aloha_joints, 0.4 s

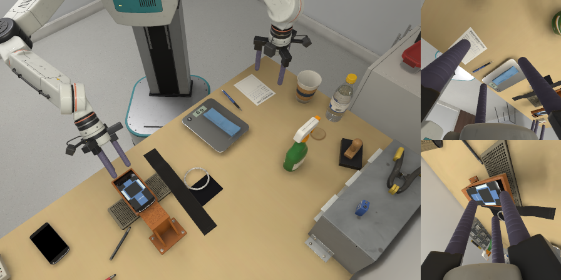R joints 82 24 97 78 55 63 -116, 794 36 146, 47 41 -78, -25 -78 -57, 50. L joints 155 0 -45 117 39 -54 63, 421 520 208, 0 0 -100, 95 31 0, 100. Torso joints 655. Camera 1229 370 980, -55 -6 -83, -6 100 -3
[2.702, -0.001, -0.784, 2.048, 0.680, -0.950, 1.098, 0.86, 1.436, 0.417, 1.686, 1.367, 0.964, 1.100, -2.031, 0.43, 0.655]

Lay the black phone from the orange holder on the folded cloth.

[2.701, -0.001, -0.784, 2.049, 0.680, -0.949, 1.098, 0.86, 1.439, 0.366, 1.704, 1.285, 0.985, 1.211, -1.841, 0.22, 0.655]
